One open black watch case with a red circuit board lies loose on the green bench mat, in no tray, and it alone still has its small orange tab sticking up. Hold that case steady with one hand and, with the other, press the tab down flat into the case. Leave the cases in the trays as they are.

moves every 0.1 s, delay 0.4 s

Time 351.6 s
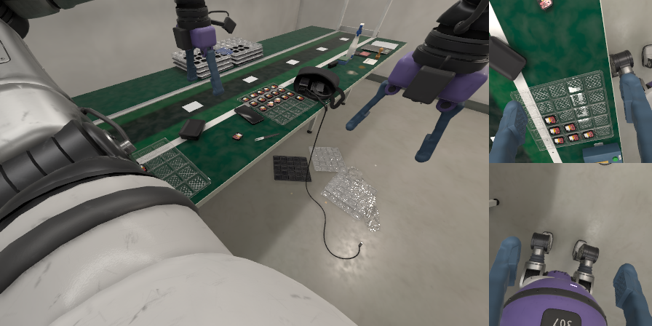C548 R562552310500600500570500429100e601505240 L472553366500600500571500429100e401506332

hold
L500500501
L500501503500502499500
L499504508499505497500
L498507513499507495500
L498510518499510493500
L498513521499513492500
L498518524500515491500
L499523527500517491500
L501528527501519490500
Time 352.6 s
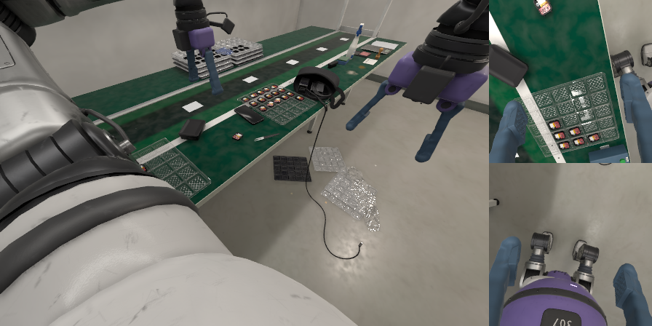C548 R562552310500600500570500429100e601505240 L472554369504600499566496425100e400511333

L504533526501521490500
L507537525502523490500e510545512
L510542523503524490500
L514542519504524490500
L518544514504524491500e519537508
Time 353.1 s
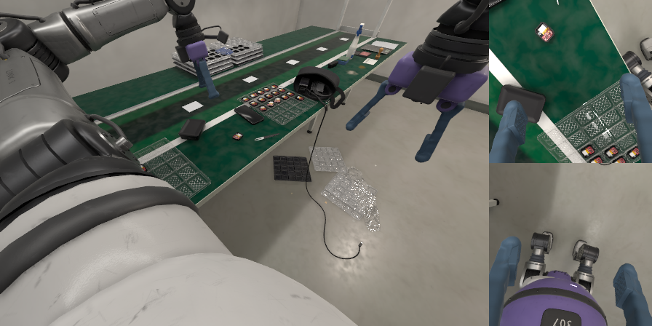C548 R562552310500600500570500429100e601505240 L471566383521598494538486409100e399528338

L521544511504523492500e521533507
L522541507505522493500e523530507
L523536503505521494500e522526505
L522532501504519494500e520521504
L520526500503516495500
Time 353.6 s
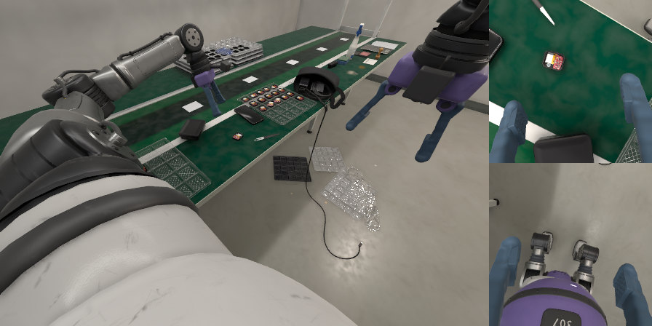C548 R562552310500600500570500429100e601505240 L478588394535593485491487401100e407552343

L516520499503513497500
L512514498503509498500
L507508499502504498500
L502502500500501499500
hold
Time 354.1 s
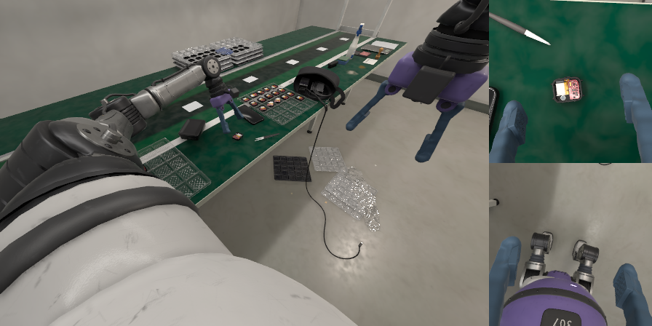C548 R562552310500600500570500429100e601505240 L490608396538589476453497412100e420566346

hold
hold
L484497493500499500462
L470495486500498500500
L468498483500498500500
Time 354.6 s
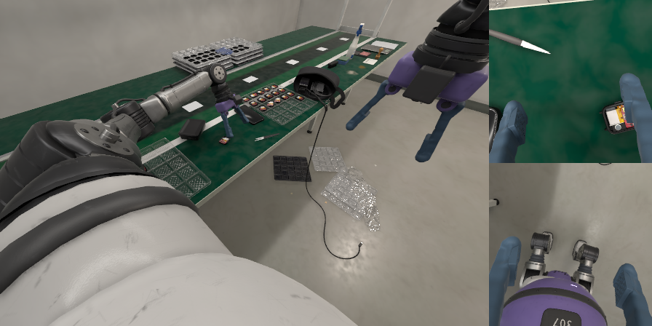C548 R562552310500600500570500429100e601505240 L494611396538589475446500416100e423568347

L475504485500497500500
L486505492
hold
hold
hold
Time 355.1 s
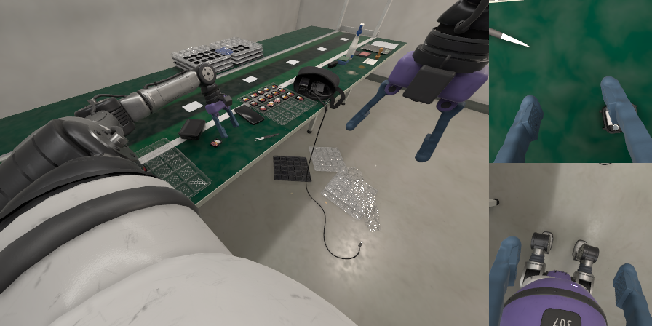C548 R562552310500600500570500429100e601506240 L483611390539589477448500414062e407560341

L490497495500502500500
L481495491500504500500
L480498490500506500500
L484504491500507500500
L490504496500505500500
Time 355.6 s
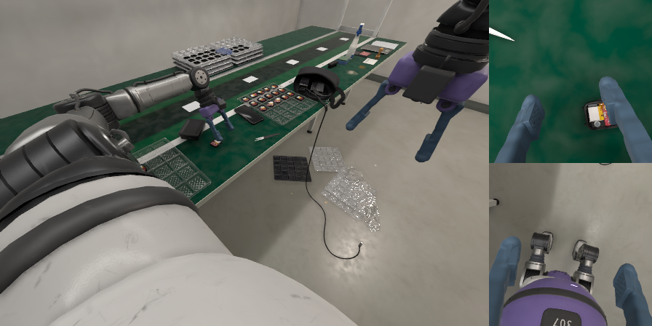C548 R562552310500600500570500429100e601505240 L480612389539589477449500414062e406559341

hold
hold
hold
L499508499
R498501501500500500460 L498515499500501500500
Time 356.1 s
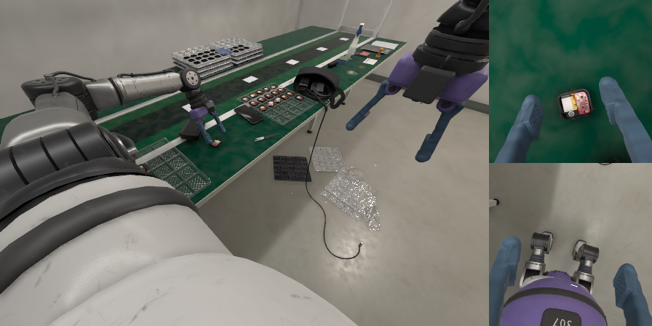C548 R562552310500600500570500429100e601505240 L472612385537589474441500419062e400548339

R485509506502500502460 L499517500
R471518512504500504460 L500515501
R463522516506501505460 L501511501
R459524517507501506471 L501507500
R457525516508500507500 L500504500
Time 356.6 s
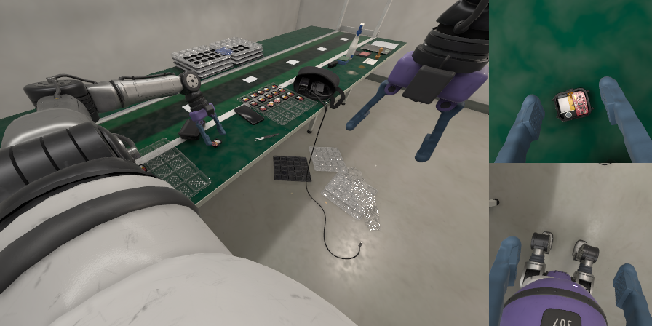C548 R561552310500600500571500429100e601506241 L471615384537589473440500420062e400550338

R457526516509501508500 L500502500500500500463
R458526517509501509500
R462525516509500509500
R477515510506500506500
R493505503
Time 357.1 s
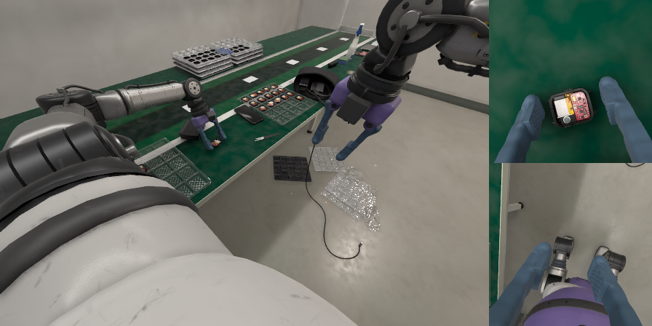C548 R541564318490599511569515429042e596513248 L471620385537589473440500420062e402555338

hold
hold
hold
hold
R487508507503501502500 L502494494499501501500
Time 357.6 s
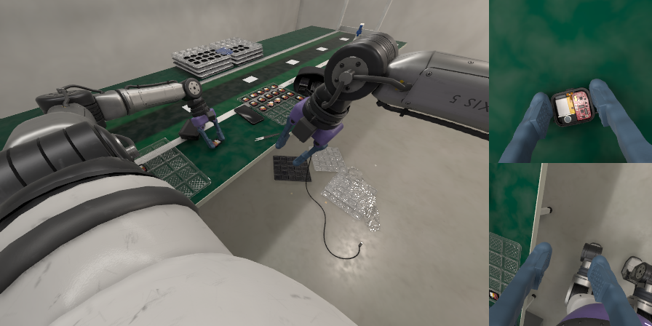C548 R526574324479595522566531431042e592520253 L471620385537589473440501420042e402555338

R473515513507501505500 L505488487499503501500
R465519515509500508500e490515509 L507487480500504500500
R464520516511501510500e490517509 L510490475500504499500e495467502
R466522518512501511500e492521507 L512493470500505500500e500454505
R468523518512501512500 L512496468500505500500
R470522517513501512500 L512498466499505499500
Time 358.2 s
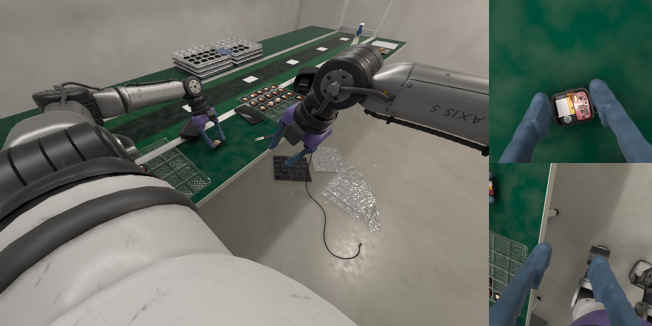C548 R518578328474592529564539433042e589525256 L473617381535589472438500421042e400549338

R472521516513501512500 L513500466499505499500
R474522515513501512500 L512502469500505500500
R476524516513501511500 L510505472500505500500
R478524516512501511500 L509507476500504499500
R480523516511501511500 L507508481500503499500
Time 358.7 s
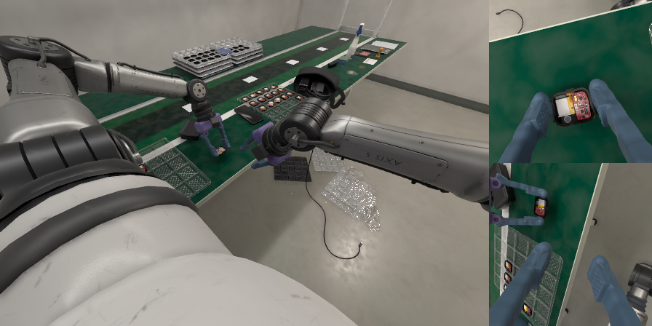C548 R501589336458578546553562442042e585535259 L479614365533589469432500427042e401531340

R485521515510501509500 L505510487500503500500
R489519512508501506500 L503511492
R494511507504501503500 L501507496499501500500
hold
R501501501
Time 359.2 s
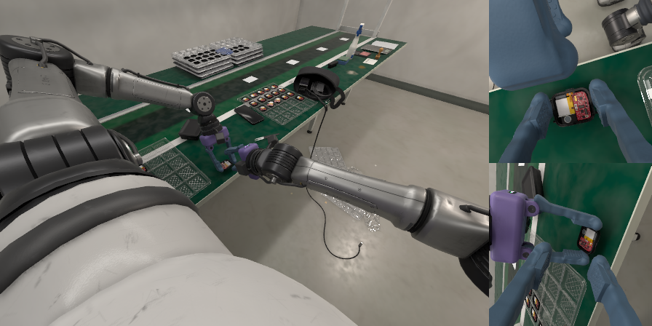C548 R488602345445556562537583458042e579554260 L484617351531589467426501433042e401533340

L500501499
R499501501
R496505504
R493509508
R493510507
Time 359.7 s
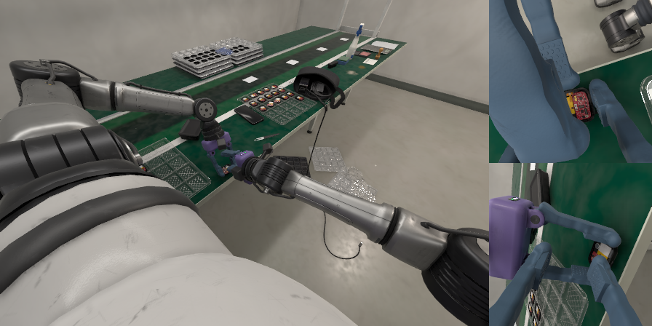C548 R485607349442548566531588464042e575564259 L485620349530589466425500434042e399541339

R497509503
R500507500
R500505500
R499504500
R499503501
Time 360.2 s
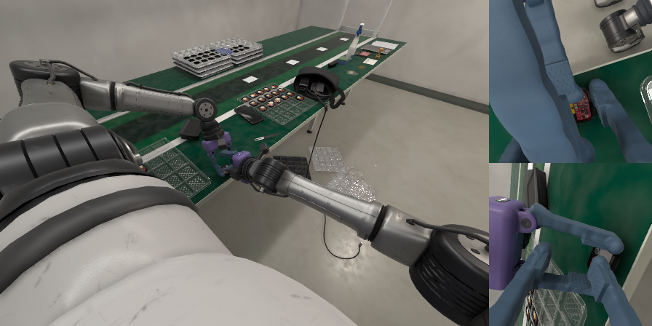C548 R483610351442548566531588464042e570564260 L485620349530589466425500434042e400541339

R499503501
R499502501
R499498500
R500492499501500501500
R503486496
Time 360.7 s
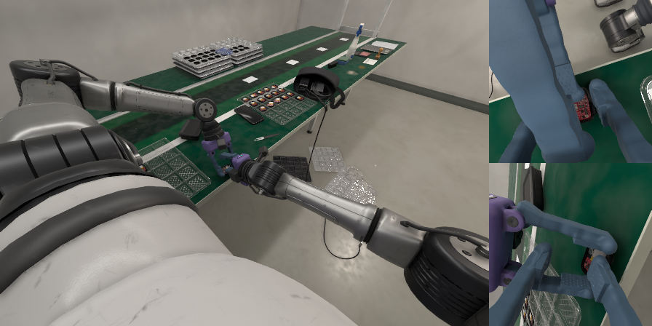C548 R483612351443548566531588464041e570565260 L485620349530589466424500435042e399541339

R507486493
R505490495
hold
hold
R500500500
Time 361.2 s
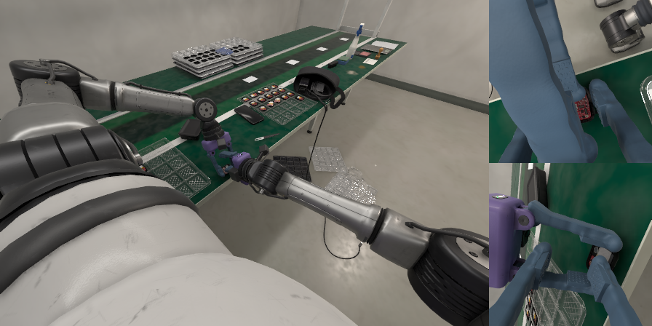C548 R484608350442547567531588464042e573565259 L485620349530589466425500434042e399541339

R500501500
R497505503
R493509506
R494510505
R498510503
R500508501
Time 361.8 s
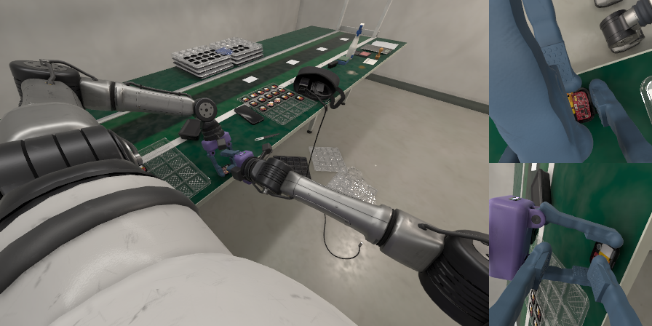C548 R485607349442547567531588464042e574565259 L485620349530589466425500434042e399541339

R500506500
R500505500
R500504501
R500504501
R500504501
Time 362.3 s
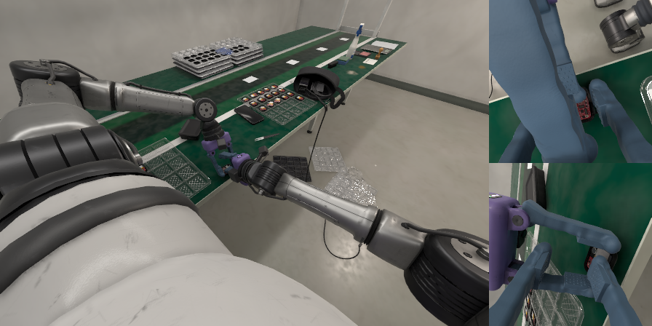C548 R482612351442547567531588464042e570566259 L485620349530589466424500434042e399541339

hold
hold
R500505501
R500506501
hold
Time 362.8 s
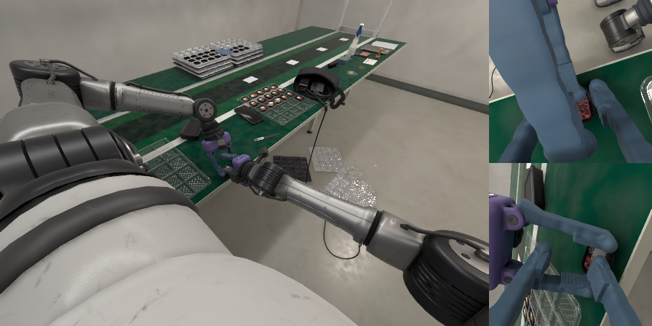C548 R483612351442547567531588464041e570567259 L485620349530589466424501434042e399541339

hold
R500500501
R501493500
R504487496500500500500
R507485493
R505490495
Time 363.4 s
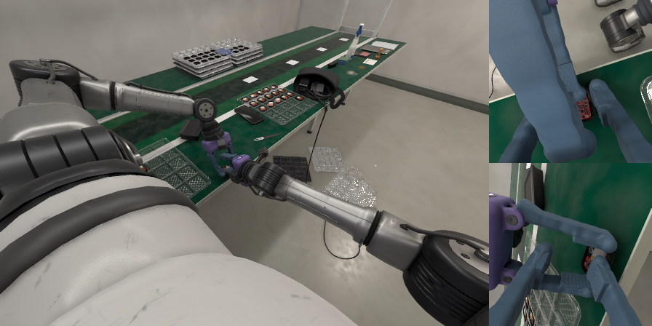C548 R483612351442547567531588464041e570567259 L485620349530589466424501434042e399541339

hold
hold
hold
R495505505
R491510509
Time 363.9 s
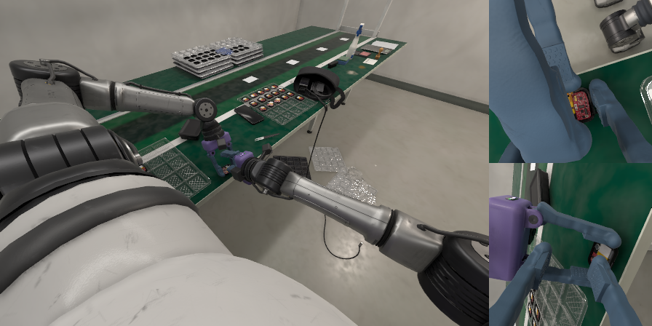C548 R485607349442547567531588464042e574565258 L485620349530589466425500434042e399541339

R493510507
R497508503
R500507501
R500506501
R500506500
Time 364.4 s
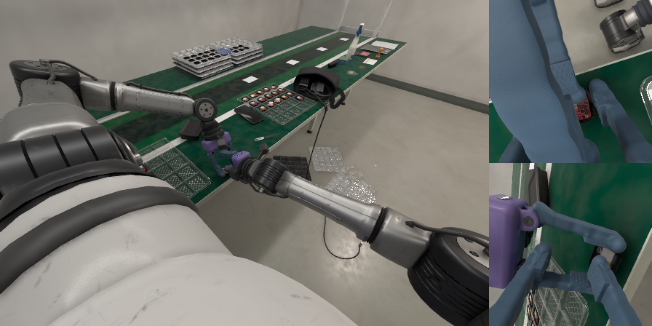C548 R482610351442547566531588464042e571565260 L485620348530589466425500434042e399541339

R500506500
L500501500
R500506500
hold
hold
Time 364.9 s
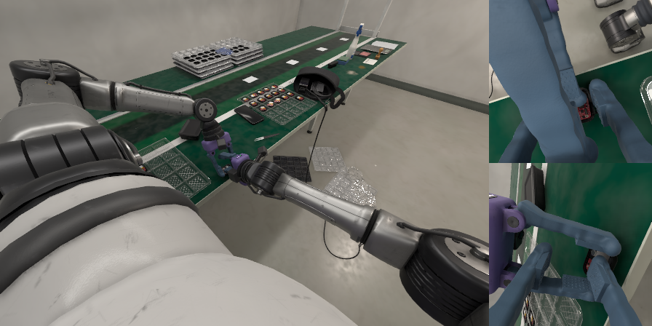C548 R482612352442547567531588465041e569567260 L485620349530589466424501434042e399541339

R501499499e502496501
R502493497
R506487494
R509485492
R506490494
hold
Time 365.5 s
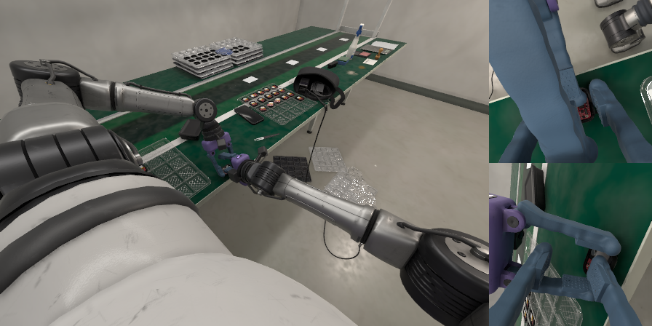C548 R482612351442547566531588464042e569566260 L485620349530589466425500434042e399541339

hold
hold
R509487489 L495492510500498501500
R518472478500500500540 L490485522500495500500e508458506
R523464474500500500540 L487485533501494500500e505467503
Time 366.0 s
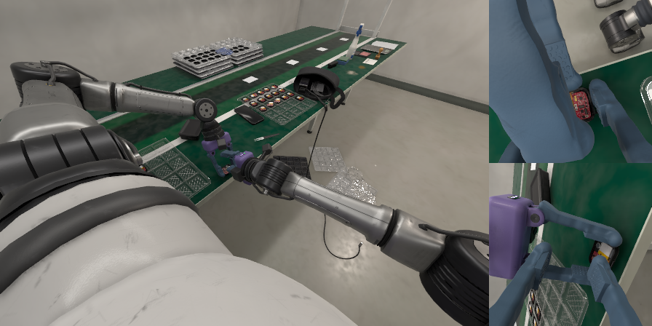C548 R485607348442547566531588464042e575565259 L485620349530589465425500434042e399542339

R521463475500500500540 L484491541501493500500e501489500
R518465479500500500540 L482499546500493500500e497514499
R515472483499500500534 L483504547500493500500e494543497
R509483491 L484506542500494500500e496554494
R502494497500499500500 L485510535500494501500e502546496
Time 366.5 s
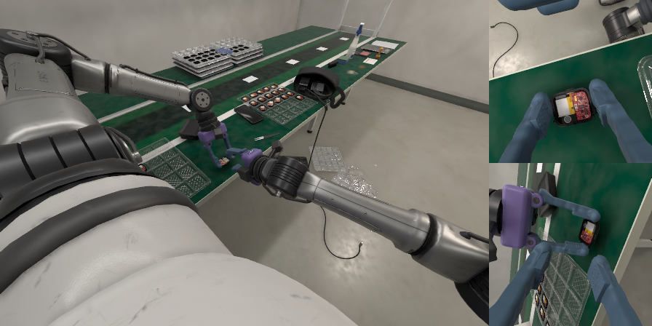C548 R492595339442547567531588464054e589560253 L480615360532589468430500429042e401530340

R500499500 L491512526501495501500
L495514515501497501500
L497509507
hold
L500503501500499501500
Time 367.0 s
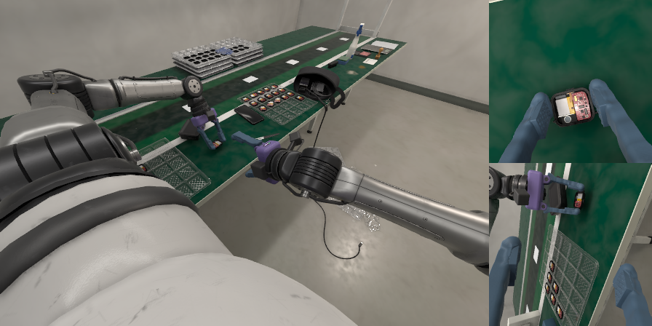C548 R498584333442548566531588464100e595555250 L472617381536589471438500422042e400549338

L500503501
hold
L500503501501500500520
hold
hold
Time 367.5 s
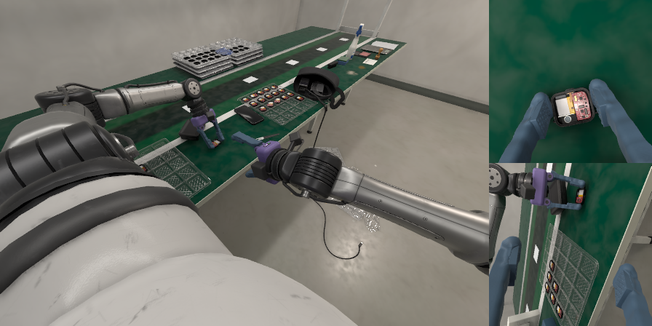C548 R498585333442547566531588464100e595555251 L471620385537589472440500420042e402554339

hold
L499500499
L499489500
L498475501500499500500
L494465504
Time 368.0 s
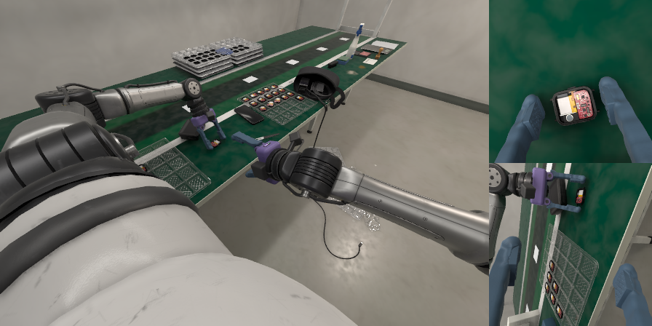C548 R498585333442548566531588464100e595555250 L471620385537589473440500420062e402554338

L490462507500500500538
Re500500500 L488464508e501449503
L488468508e502458500
L492480506e502478500
L497494501
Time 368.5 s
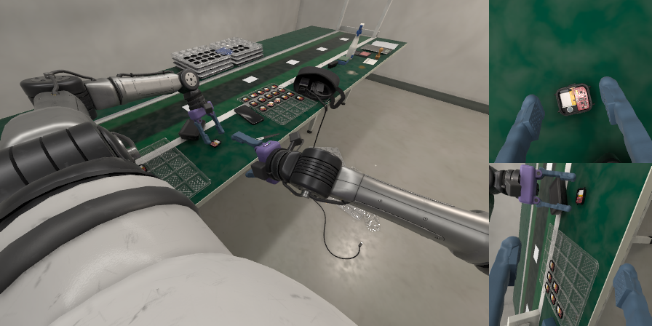C548 R498585333442547566531588464100e595555251 L469611386537589473441500419062e400545339

L500500500
hold
hold
hold
hold
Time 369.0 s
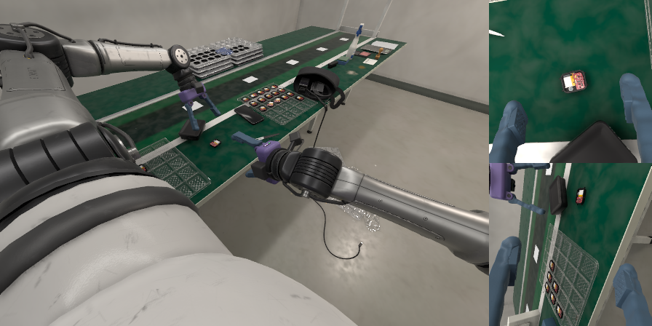C548 R498585333442548566531588464100e595555251 L465598389537589473441500419100e401528339

hold
hold
hold
hold
hold
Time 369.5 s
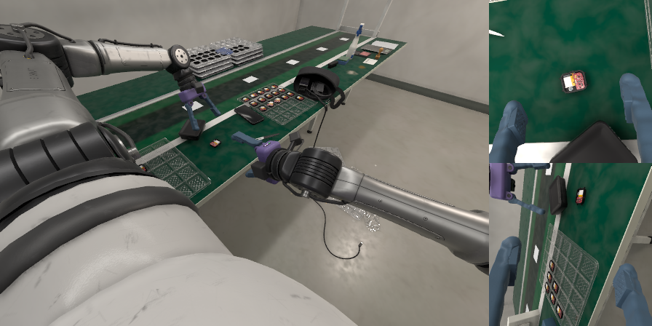C548 R498585333442548566531588464100e595555251 L465598389537589473441500419100e401528339

hold
hold
hold
hold
hold
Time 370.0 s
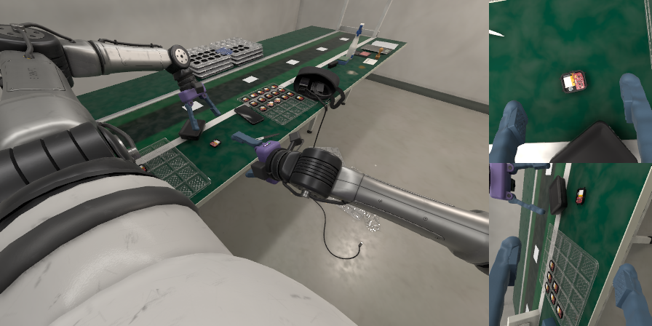C548 R498585333442548566531588464100e595555251 L465598389537589473441500419100e401528339

done
